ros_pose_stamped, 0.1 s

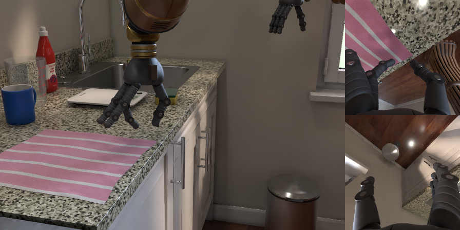R 699 -236 1114, 0 0 -100, 0 100 0, 126, tips 0 -75 145, 23 74 147, 0 74 147, -23 74 147. L 353 566 970, -10 5 -99, -3 -100 -5, 33, tips 0 26 145, 23 -99 132, 0 -24 147, -23 -99 132. Camera -432 949 1263, 82 -48 -30, -50 -86 0
right_pose: {position: {x: 0.6989, y: -0.2363, z: 1.1144}, orientation: {x: 0.000, y: -1.000, z: 0.000, w: 0.000}}
right_gripper: {position: 0.1261}
right_thumb: {thumb_x: 0.0000, thumb_y: -0.0753, thumb_z: 0.1451}
right_index: {index_x: 0.0230, index_y: 0.0736, index_z: 0.1467}
right_middle: {middle_x: 0.0000, middle_y: 0.0736, middle_z: 0.1467}
right_ring: {ring_x: -0.0230, ring_y: 0.0736, ring_z: 0.1467}
left_pose: {position: {x: 0.3528, y: 0.5661, z: 0.9704}, orientation: {x: -0.998, y: 0.014, z: 0.053, w: 0.026}}
left_gripper: {position: 0.0329}
left_thumb: {thumb_x: 0.0000, thumb_y: 0.0264, thumb_z: 0.1451}
left_index: {index_x: 0.0230, index_y: -0.0993, index_z: 0.1321}
left_middle: {middle_x: 0.0000, middle_y: -0.0242, middle_z: 0.1466}
left_ring: {ring_x: -0.0230, ring_y: -0.0993, ring_z: 0.1321}

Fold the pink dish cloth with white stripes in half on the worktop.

right_pose: {position: {x: 0.6992, y: -0.2364, z: 1.1141}, orientation: {x: 0.000, y: -1.000, z: 0.000, w: 0.000}}
left_pose: {position: {x: 0.3521, y: 0.5665, z: 0.9629}, orientation: {x: -0.998, y: 0.015, z: 0.057, w: 0.018}}
left_gripper: {position: 0.0330}
left_thumb: {thumb_x: 0.0000, thumb_y: 0.0263, thumb_z: 0.1452}
left_index: {index_x: 0.0230, index_y: -0.1033, index_z: 0.1284}
left_middle: {middle_x: 0.0000, middle_y: -0.0247, middle_z: 0.1471}
left_ring: {ring_x: -0.0230, ring_y: -0.1033, ring_z: 0.1284}
